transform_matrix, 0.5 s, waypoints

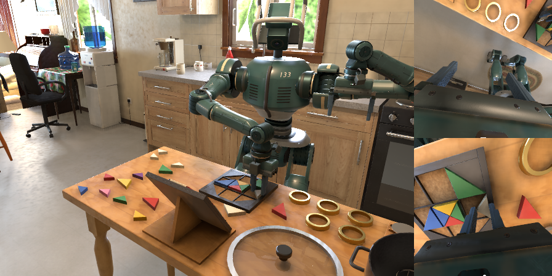R 453 81 33, 0 -1 -100, 18 98 -1, 28. L 254 318 282, 0 0 -100, 0 -100 0, 110. Base. Camera 1368 364 590, -82 -44 -36, -46 89 -1
right matrix: -0.983 0.182 0.001 0.453 0.182 0.983 -0.006 0.081 -0.002 -0.005 -1.000 0.033; gripper: 0.028
left matrix: 1.000 0.001 0.001 0.254 0.001 -1.000 0.000 0.318 0.001 0.000 -1.000 0.282; gripper: 0.110
base: 0.000 0.000 0.000

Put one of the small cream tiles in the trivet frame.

right matrix: -0.983 0.182 0.002 0.453 0.182 0.983 0.001 0.082 -0.002 0.002 -1.000 0.032; gripper: 0.044
left matrix: 1.000 0.001 0.001 0.255 0.001 -1.000 0.000 0.318 0.001 0.000 -1.000 0.282
